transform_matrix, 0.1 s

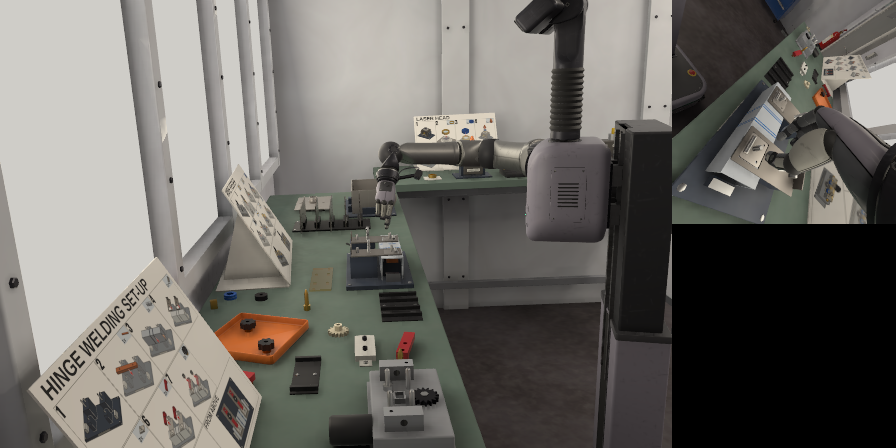R 490 -195 970, 9 -2 -100, -8 100 -2, 11, tips 12 23 104, 13 56 105, 5 37 62, -8 34 55. Base. Camera 148 1422 1403, 28 -93 -25, -96 -28 -5
matrix: -0.993 -0.082 0.091 0.490 -0.083 0.996 -0.017 -0.195 -0.089 -0.025 -0.996 0.970; gripper: 0.011; thumb: 0.012 0.023 0.104; index: 0.013 0.056 0.105; middle: 0.005 0.037 0.062; ring: -0.008 0.034 0.055
base: 0.000 0.000 0.000

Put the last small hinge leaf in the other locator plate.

matrix: -0.974 0.001 0.227 0.489 -0.006 1.000 -0.028 -0.195 -0.227 -0.028 -0.974 0.986; gripper: 0.010
